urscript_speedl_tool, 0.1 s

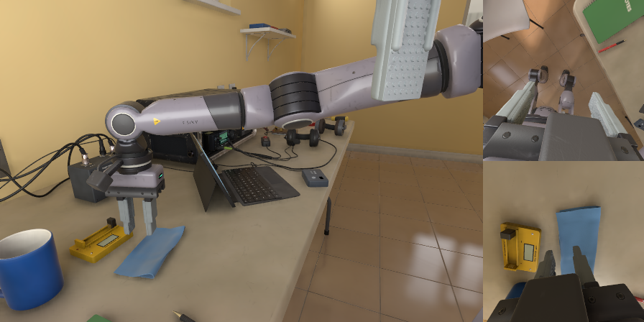R -204 295 476, -4 100 0, 100 4 -5, 32. L 106 8 114, 0 100 0, -34 0 94, 94. Camera 1095, -1 33 95, 100 2 0

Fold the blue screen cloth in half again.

speedl(in_tool([0.037, 0.033, -0.016, -0.01, -0.05, -1.15]), a=5) # right
rq_move(167) # right
speedl(in_tool([0.000, 0.000, 0.000, 0.00, 0.00, 0.00]), a=5) # left
rq_move(0) # left
